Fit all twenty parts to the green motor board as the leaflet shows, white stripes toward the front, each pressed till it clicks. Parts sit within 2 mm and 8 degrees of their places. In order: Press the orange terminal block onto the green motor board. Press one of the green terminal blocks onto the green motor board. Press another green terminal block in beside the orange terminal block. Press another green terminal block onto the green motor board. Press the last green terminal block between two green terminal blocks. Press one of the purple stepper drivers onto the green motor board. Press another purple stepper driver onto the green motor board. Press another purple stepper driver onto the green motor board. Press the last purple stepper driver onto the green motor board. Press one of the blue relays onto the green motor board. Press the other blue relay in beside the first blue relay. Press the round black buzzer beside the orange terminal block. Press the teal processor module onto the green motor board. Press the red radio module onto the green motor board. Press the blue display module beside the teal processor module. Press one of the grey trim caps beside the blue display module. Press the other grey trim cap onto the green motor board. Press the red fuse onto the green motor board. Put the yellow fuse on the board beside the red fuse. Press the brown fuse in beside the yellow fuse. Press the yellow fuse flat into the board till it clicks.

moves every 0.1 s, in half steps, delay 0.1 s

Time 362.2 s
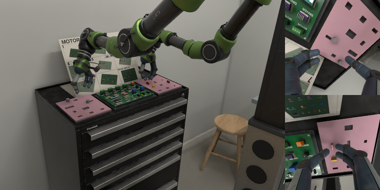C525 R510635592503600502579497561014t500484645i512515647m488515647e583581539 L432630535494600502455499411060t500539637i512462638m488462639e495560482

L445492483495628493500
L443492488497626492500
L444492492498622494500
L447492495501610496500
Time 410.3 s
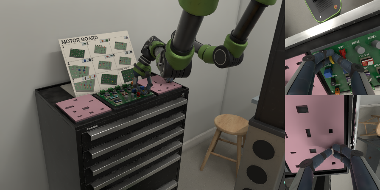C525 R539641600503600502576497564001t500491645i512508647m488509646e596585536 L504641555508600497403507476000t500507644i512496645m488492646e530577476

Ri500490496
hold
hold
L501502497t500497499i500501500m500504499
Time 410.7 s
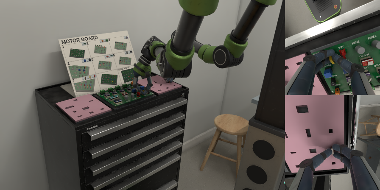C525 R539641600503600502576497564001t500491645i512508647m488509646e596585536 L504641555508600497403507476000t500507644i512496645m488492645e530577476

L501496496t500500501i500500501m500501500
L499488496t500501500i500498500m500499500
R501496497 L499478496502498499500t500503500i500497500m500497500
R501488496 L495458493507494502500t500504499i500496499m500496499
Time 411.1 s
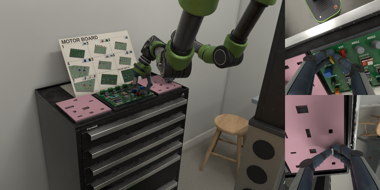C525 R539641600503600502576497564001t500490645i512508647m488509646e596585536 L504640555508600496403507476000t500508645i512495645m488491646e530577476

R500478494500502500500 L492440488515484506500t500499499i500500499m500501499
R495458487 L479436476524462509500t500507500i500491500m500493500
R485442476 L466444463530436508500t500516501i500482502m500484501
R463438447 L453458451540414505500t500525501i500474502m500476501
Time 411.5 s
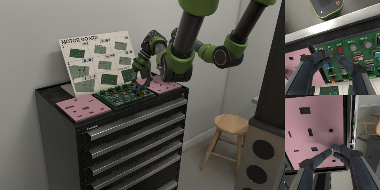C525 R539636599502600502577497564001t500490645i512508647m488509646e596586535 L501631553504600509408507461014t500516645i512486645m488483646e530580470

R439448417 L446470442545402501500t500528501i500471502m500472501
R418466387 L440480438550394497500t500528500i500470500m500472500
R405482366 L438484437554392492500t500528500i500471500m500472500
R400492359500500500500 L438484437557392487500t500527500i500476500m500472500
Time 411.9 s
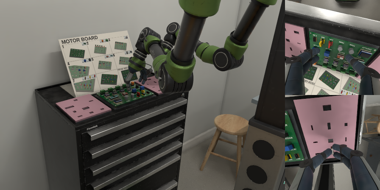C525 R529630587503600502577497564001t500490645i512508647m488509646e595587531 L493627546495595531436520426075t500547646i512455647m488454647e529585461

R401502363 L439484439557392480500t500521501i500476500m500478500
R414512382 L441484440555392475500m500486499
R433524405 L442484442550392468500t500508499i500491499
R459534438 L444484443546392461500t500504499
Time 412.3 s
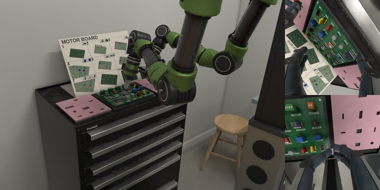C525 R514631567503600502577496564001t500490645i512508647m488509646e593588524 L483625538480583551490550414126t500572647i512428647m488427647e529589448

R480538467 L444484443542392456500
R493528486 L445484445538394451500i500499500
L443482446532394446500
L442482448527394444500
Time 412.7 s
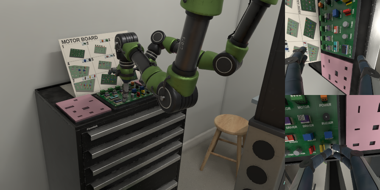C525 R510636561503600502577496564001t500490645i512508647m488509646e592588521 L474622529468578554549563439126t500575646i512426647m488426647e529590440

L441482446521394440500
L441482446516394437500
L441480446510394437500
L439480447503396435500
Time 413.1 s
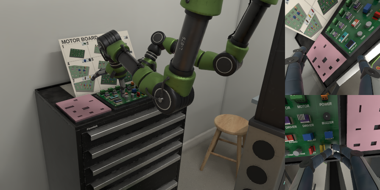C525 R510636561503600502577497564001t500490645i512508647m488509646e592588521 L463619520466584541591540494126t500575646i512426647m488426647e524590439

L439480447497396436500
L437480446491396437500
L439480445486396441500
L439480445482396447500
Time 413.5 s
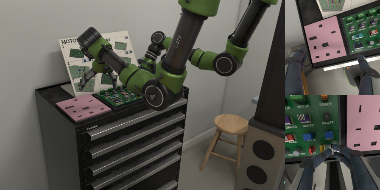C525 R510636561503600502577497564001t500490645i512508647m488509646e593588521 L454617513477594524591512540126t500575646i512426647m488426647e518588442

L439480447482398453500
L445482451481406462500
L454484459483418470500
Rt500508497 L465488468486436479500
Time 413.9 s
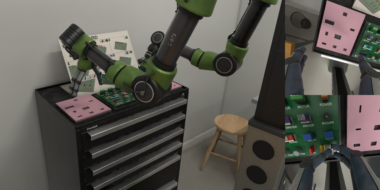C525 R510636561503600502577497564001t500490645i512508647m488509646e593588521 L445614504493600506558499581126t500575646i512426647m488426647e509586444

L477492476492454488500
hold
L495496493
L499496498500494500500
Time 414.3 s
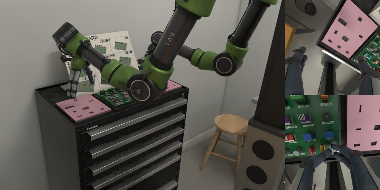C525 R510636561503600502577497564001t500490645i512508647m488508646e593588521 L441613501500600500537500593126t500575646i512426647m488426647e506584444

hold
L502498499
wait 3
R503500501 L504498499
R505500502 L506498500
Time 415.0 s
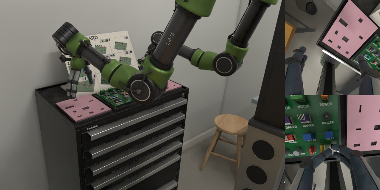C525 R510636561503600502577497564001t500490645i512508647m488508646e593588521 L440613501500600500535500594126t500575646i512426647m488426647e506584444

hold
hold
R502498499
hold
hold
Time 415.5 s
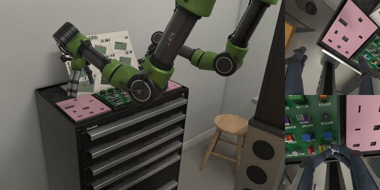C525 R510636561503600502577497564001t500490645i512508647m488508646e593588521 L441613501500600500535500594126t500575646i512426647m488426647e506585444

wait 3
R504500499500504500500
R504500499500508500500
hold
R502502499
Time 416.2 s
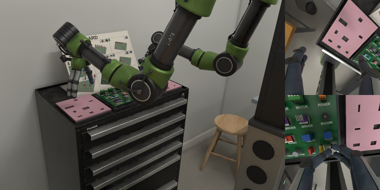C525 R510637561503600502579497561001t500490645i512508647m488508646e593588521 L441613501500600500535500594126t500575646i512426647m488426647e506585444

R502504499
R502506499
R502508499
R502510499
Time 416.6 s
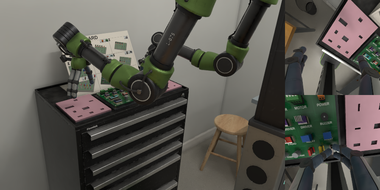C525 R510637561503600502579497561001t500490645i512508647m488508646e593588521 L441613501500600500535500594126t500575646i512426647m488426647e506585444

R502516499
R504518499
R504518499
hold
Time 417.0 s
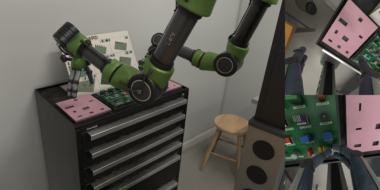C525 R510639561503600502579497561001t500490645i512508646m488508646e593588521 L441613501500600500535500594126t500575646i512426647m488426647e506585444

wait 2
R504504499t500504499i500495498m500496499
R502498499t500499500i500499500m500499500
R502490499t500498500i500501500m500501500
R504480499t500498500i500503500m500503500
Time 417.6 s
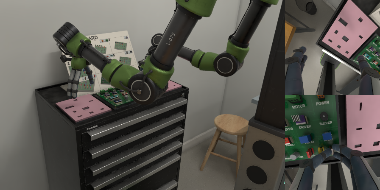C525 R510639561503600502579497561002t500489645i512508647m488508646e593589521 L441613501500600500535500594126t500575646i512426647m488426647e506585444

R508462504500502500500t500498500i500503500m500503500 L502498499
R518444511501506502500t500501500i500500499m500500499
R541432528501516502500t500492500i500509500m500508500
R566430545499526503500t500483500i500518500m500517500
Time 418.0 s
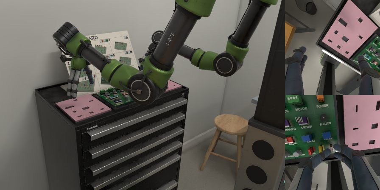C525 R512633562503600502580497560006t500487645i512510646m488511646e594589521 L441613501500600500535500594126t500575646i512426647m488426647e506585444

R592432563498536501500t500476500i500525500m500525500
R607436575498542501500t500473500i500527500m500527500
R613440581499546503500t500473500i500528500m500528500
R612446580499546503500t500473500i500528500m500528500
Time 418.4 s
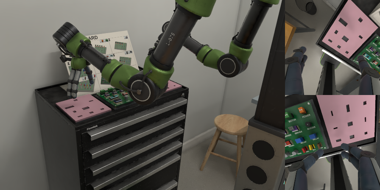C525 R525623572501600501590498543061t500459646i512538647m488538647e600590520 L441613501500600500535500594126t500575646i512426647m488426647e506585444

R601452573501542502500t500475500i500523500m500524500
R589458560500534500500t500480500i500522500m500522500
R566468545500526500500t500488500
R547476532500518500500t500493499i500508499m500508499
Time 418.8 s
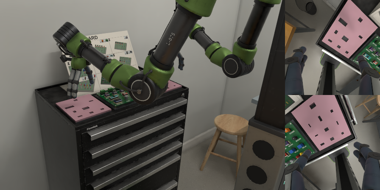C525 R541615583500600500597500523123t500429646i512569647m488569647e604590521 L441613501500600500535500594126t500575646i512426647m488426647e506585444

R527486518
Rm500501500
hold
hold
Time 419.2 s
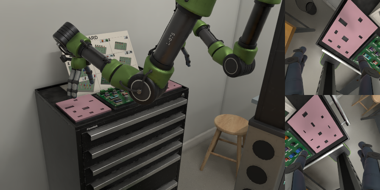C525 R545613586500600500599500517126t500425645i512573647m488574646e604590521 L441613501500600500535500594126t500575646i512426647m488426647e506585444

hold
R501500497t500505500i500495500m500496500
R499502496t500513500i500488500m500488500
R496502495497498499500t500512500i500488500m500489500
R493504492497496499500t500511500i500489500m500489500
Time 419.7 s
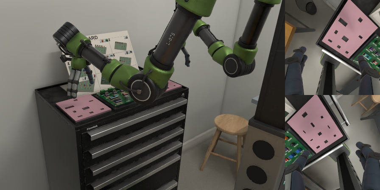C525 R545613586500600500599500517110t500436646i512563647m488564647e604590521 L441613501500600500535500594126t500575646i512426647m488426647e506585444

R488504489496494499500t500512500i500489500m500489500
R485506486496494499500t500512500i500488500m500489500
R482506485496492499500t500511500i500488500m500489500
R479508482493492498500t500511500i500488500m500489500
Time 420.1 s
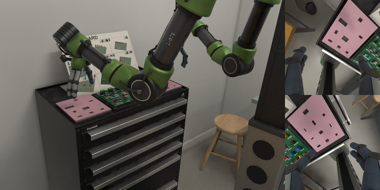C525 R542614585501600497598500520084t500449646i512549647m488551647e603590522 L441613501500600500535500594126t500575646i512426647m488426647e506585444

R474508481493490498500t500512500i500488500m500489500
R471510478491488499500t500512500i500488500m500489500
R467512478491486499500t500512500i500488500m500489500
R464514475490486497500t500512500i500488500m500488500
